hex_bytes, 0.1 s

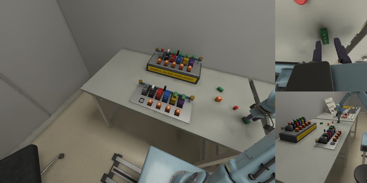R 636 575 278, 1 100 0, 100 -1 -8, 32. Base. Head 24 50. Camera 616, 0 77 64, 100 0 0

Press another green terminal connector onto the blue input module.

80A8128498008008008EE800800800800800
